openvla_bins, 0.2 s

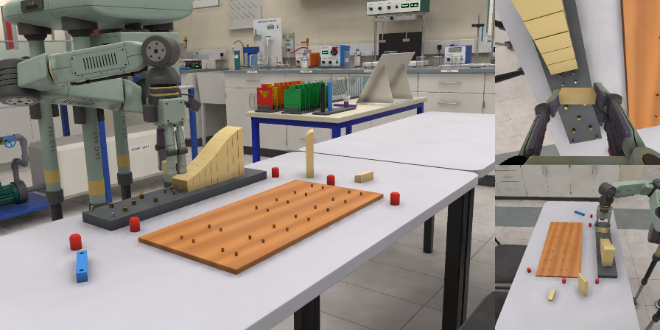R -173 -1 1124, 4 98 21, 59 15 -79, 53. Base. Camera 1081, -4 -98 -22

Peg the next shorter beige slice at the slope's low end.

129 133 143 126 95 121 84 128 128 128
